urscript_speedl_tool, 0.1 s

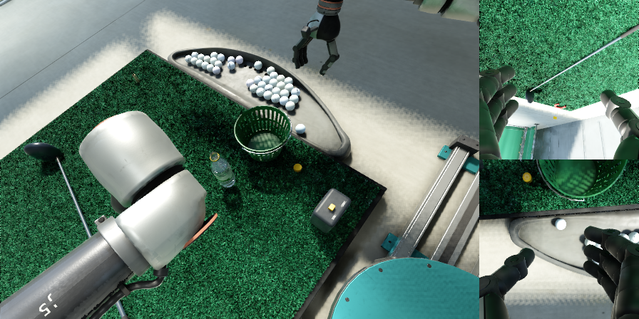R 146 505 588, -19 96 -21, -74 0 67, 58, tips 0 -38 145, 23 37 146, 0 37 146, -23 37 146. L -260 379 134, -51 85 10, -19 0 -98, 100, tips 0 59 145, 23 -58 147, 0 -58 147, -23 -58 147. Base. Camera 873, -15 87 47, 99 17 0

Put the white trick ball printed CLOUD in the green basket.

speedl(in_tool([-0.034, 0.002, 0.089, 0.00, 0.00, 0.00]), a=5) # right
rq_move(137) # right
set_thumb([0.000, 0.000, 0.000]) # right
set_index([0.000, 0.000, 0.000]) # right
set_middle([0.000, 0.000, 0.000]) # right
set_ring([0.000, 0.000, 0.000]) # right
speedl(in_tool([0.057, 0.001, 0.091, 0.00, 0.00, 0.00]), a=5) # left
rq_move(53) # left
set_thumb([0.000, 0.000, 0.000]) # left
set_index([0.000, 0.000, 0.000]) # left
set_middle([0.000, 0.000, 0.000]) # left
set_ring([0.000, 0.000, 0.000]) # left
set_base([0.000, 0.000, 0.00])
